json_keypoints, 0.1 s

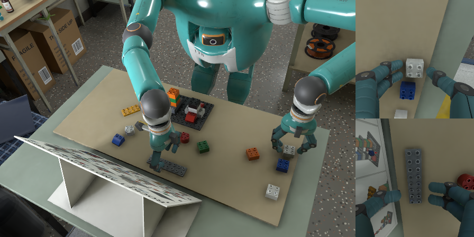R 639 29 55, 0 0 -100, -100 6 0, 42, tips 0 -30 129, 12 29 131, -12 29 131. L 468 362 38, 0 0 -100, -6 100 0, 41, tips 0 29 146, 12 -29 147, -12 -29 146. Base. Camera 1056 305 784, -59 -31 -75, -38 92 -8
{"right": {"points": [639.3, 28.9, 174.7, 670.0, 27.3, 54.6, 607.8, 31.1, 54.8], "thumb": [0.0, -30.3, 129.3], "index": [11.5, 29.3, 130.5], "middle": [-11.5, 29.0, 130.6]}, "left": {"points": [468.2, 362.4, 157.9, 466.6, 393.1, 37.9, 470.4, 331.8, 37.9], "thumb": [0.0, 29.3, 145.5], "index": [11.5, -29.3, 146.8], "middle": [-11.5, -29.2, 146.3]}, "base": [0.0, 0.0, 0.000]}

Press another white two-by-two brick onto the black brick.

{"right": {"points": [639.3, 28.8, 174.7, 670.1, 27.2, 54.5, 607.8, 31.1, 54.8], "thumb": [0.0, -30.4, 129.3], "index": [11.5, 29.0, 130.3], "middle": [-11.5, 29.3, 130.7]}, "left": {"points": [467.3, 362.2, 150.9, 465.4, 392.2, 30.9, 469.7, 332.2, 30.9], "thumb": [0.0, 28.9, 145.6], "index": [11.5, -28.5, 146.5], "middle": [-11.5, -28.5, 146.3]}, "base": [-0.2, -0.1, 0.000]}
